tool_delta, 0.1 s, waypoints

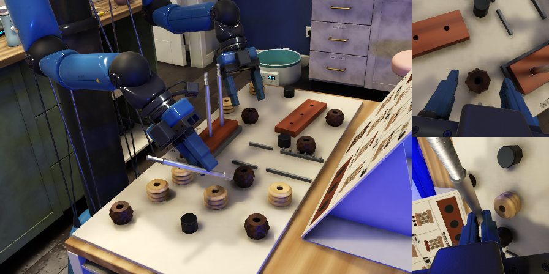R -31 456 681, 58 72 -38, -62 70 36, 9. L 73 487 1022, 20 84 -51, -93 0 -37, 62. Base. Camera 559, -4 50 86, 100 7 0

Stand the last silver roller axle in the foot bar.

R491504494500499490491 L500500500
